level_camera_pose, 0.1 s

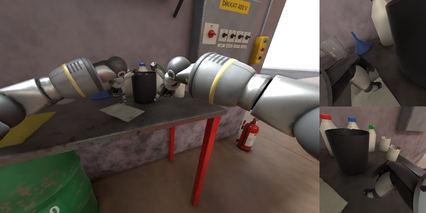R -8 167 482, -53 82 21, 36 0 93, 23, tips 13 15 105, 13 63 105, 5 36 62, -8 33 55, -18 32 50. L -196 191 522, 14 97 22, 76 4 -64, 21, tips 12 -16 105, 13 -63 106, 6 -37 62, -8 -33 56, -18 -33 50. Head 24 24. Camera 1129, 0 41 91, 100 0 0
R498542370447582521536500593023t500500500i500500500m500500500r500500500l500500500 L451548380514597522576504436021t500500500i500500500m500500500r500500500l500500500 E500500

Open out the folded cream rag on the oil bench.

L451547380514597521569506428022t500501500i500499500
